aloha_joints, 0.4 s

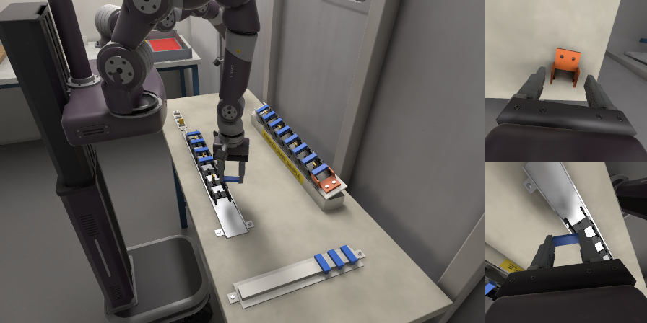R joints 20 29 39 120 7 -8 -92, 283 -274 88, 0 -2 -100, -91 42 0, 47. L joints 26 88 -20 67 0 44 -34, 541 418 52, 0 0 -100, 15 99 0, 76. Torso joints 857. Base. Camera 50 -938 658, 30 75 -59, 93 -36 2
[0.447, 1.544, -0.341, 1.177, 0.004, 0.761, -0.600, 0.81, 0.353, 0.513, 0.677, 2.088, 0.115, -0.140, -1.598, 0.50, 0.857, 0.000, 0.000, 0.000]

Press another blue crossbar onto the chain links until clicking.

[0.446, 1.544, -0.342, 1.177, 0.004, 0.762, -0.600, 0.81, -0.108, 0.488, 0.793, 2.160, 0.001, -0.303, -1.418, 0.39, 0.857, 0.000, 0.000, 0.000]
